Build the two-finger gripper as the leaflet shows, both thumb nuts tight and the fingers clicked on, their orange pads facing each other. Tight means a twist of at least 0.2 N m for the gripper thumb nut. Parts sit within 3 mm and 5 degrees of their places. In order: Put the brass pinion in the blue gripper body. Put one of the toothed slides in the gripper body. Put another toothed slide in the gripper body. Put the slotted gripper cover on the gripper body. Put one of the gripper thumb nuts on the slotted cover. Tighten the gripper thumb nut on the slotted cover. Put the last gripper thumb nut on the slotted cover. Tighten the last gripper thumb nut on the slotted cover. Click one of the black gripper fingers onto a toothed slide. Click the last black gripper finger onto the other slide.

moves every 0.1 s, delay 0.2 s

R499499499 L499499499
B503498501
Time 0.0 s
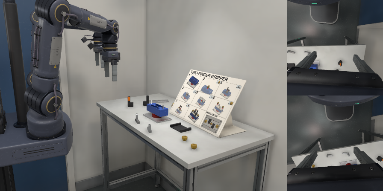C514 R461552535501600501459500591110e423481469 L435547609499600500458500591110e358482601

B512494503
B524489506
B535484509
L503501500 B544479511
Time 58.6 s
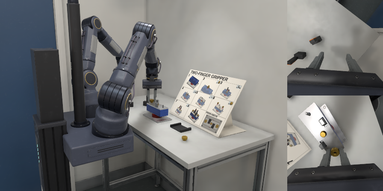C514 R513599603500600502401499516025e497500538 L464597662500600500415500553067e424489616

R500499496499563500500
R499499496499562500500
R499499496499562501500
R499499497499563501500
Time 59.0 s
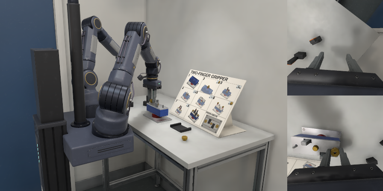C514 R512599603501600501450499587025e488499541 L464597662500600500415500553067e424489616

R499499497500562500500
R499499497500562500500
R499500497500562500500
R499500498500563500500
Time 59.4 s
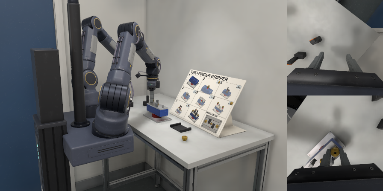C514 R511599603501600500535499594025e480500544 L464597662500600500415500553067e424489616

R499500498499562500500
R499500498499563500500
R499500498500561500500e477512511
R500500498500557500500
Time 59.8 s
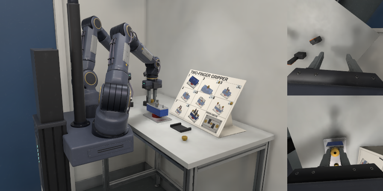C514 R511599603500600499595500532025e471503548 L464597662500600500415500553067e424489616

R500500498500536500500
hold
hold
R500500498500500500500
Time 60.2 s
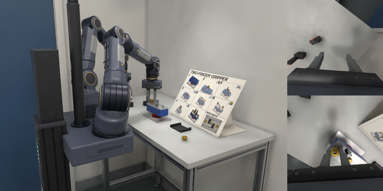C514 R511599604500600499595500468025e465506550 L464597662500600500415500553067e424489616

hold
R500500498500500500514
R500500498500500500507
hold
hold
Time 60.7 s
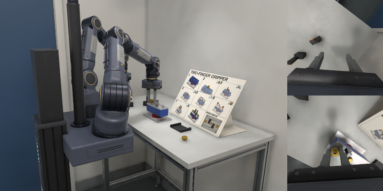C514 R511599604499600499594500467025e465506550 L464597662500600500415500553067e424489616

hold
hold
R500499499500496500500
R500499499500475500500
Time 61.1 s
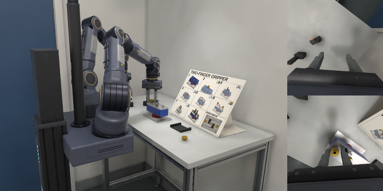C514 R511599604499600499594500467032e465506550 L464597662500600500415500553067e424489616

R500499499500453500500
R500499499500441500500
R500499499500438500500
R500499499501439500500
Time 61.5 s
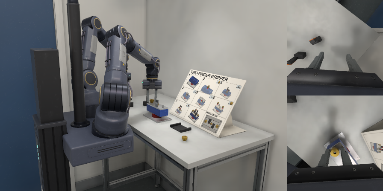C514 R511599603500600499598500522032e471504548 L464597662500600500415500553067e424489616

R500499499501439500500
R499499498500439500500
R499499498500439500500
R499499498500439500500
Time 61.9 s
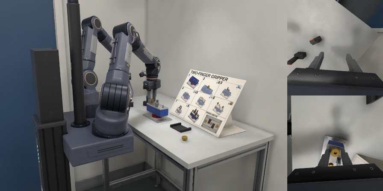C514 R511599603501600500546500589032e479500544 L464597662500600500415500553067e424489616

R500499498500439500500e519498494
R500499499500439500500e519500495
R500499499500439500500e520500494
R500499499500439500500e521501494
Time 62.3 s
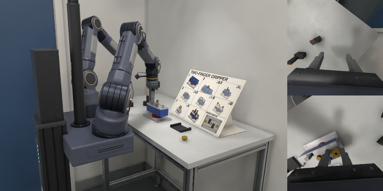C514 R512599602501600500460500592032e488499541 L464597662500600500415500553067e424489616

R500499499500439500500e521502494
R500499499500440500500e521503495
R500499499500438500500e521504494
R499500498500439500500e520505495
